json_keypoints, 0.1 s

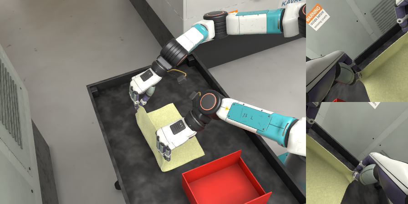R 702 -235 927, 25 2 -97, 96 8 25, 0, tips 18 51 120, 20 63 122, 4 47 122, -12 50 119, -28 52 107. L 699 -29 928, 26 -1 -97, -97 4 -26, 0, tips 15 -44 122, 21 -54 121, 3 -48 123, -12 -48 119, -28 -50 106. Camera 853 438 1698, -19 -64 -74, -93 36 -8
{"right": {"points": [672.0, -237.6, 1043.0, 692.8, -236.3, 924.4, 712.1, -234.7, 929.5], "thumb": [18.3, 50.5, 120.4], "index": [20.5, 62.8, 122.5], "middle": [4.5, 46.5, 122.5], "ring": [-12.3, 50.4, 119.4], "little": [-27.7, 52.1, 106.7]}, "left": {"points": [667.9, -27.1, 1043.8, 689.0, -28.3, 925.2, 708.3, -29.2, 930.4], "thumb": [14.8, -43.6, 122.5], "index": [20.7, -54.4, 120.9], "middle": [3.0, -47.6, 123.1], "ring": [-12.2, -47.8, 119.3], "little": [-27.9, -49.8, 105.8]}}

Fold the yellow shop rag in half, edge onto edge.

{"right": {"points": [639.6, -239.4, 1041.7, 664.3, -237.5, 923.9, 683.4, -235.7, 929.6], "thumb": [17.8, 66.2, 111.6], "index": [20.0, 53.1, 120.0], "middle": [4.7, 40.4, 119.6], "ring": [-12.4, 50.8, 119.5], "little": [-27.6, 52.0, 107.0]}, "left": {"points": [634.2, -29.8, 1042.5, 658.2, -30.4, 924.6, 677.4, -31.2, 930.2], "thumb": [18.0, -66.3, 111.0], "index": [20.4, -41.7, 116.5], "middle": [4.5, -41.6, 119.9], "little": [-27.7, -50.4, 106.1]}}
